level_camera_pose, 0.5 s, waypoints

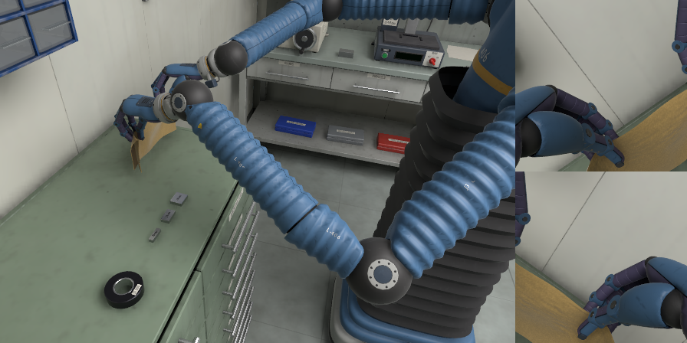R -237 490 923, -46 88 -9, -87 -43 22, 3, tips 15 30 144, 23 48 142, 6 50 142, -10 43 138. L -274 490 777, -36 89 29, 88 42 -22, 4, tips 15 -31 144, 23 -49 143, 6 -51 142, -10 -44 137. Camera 702, 3 61 79, 100 -5 0
R441622481454588491413457522003t500500500i500500500m500500500r500500500 L431623444464589529588542478004t500500500i500500500m500500500r500500500

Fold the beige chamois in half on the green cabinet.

R441620483440580495421442521002t500501500i500499500 L432620447450580533579558479002t500499500i500501500
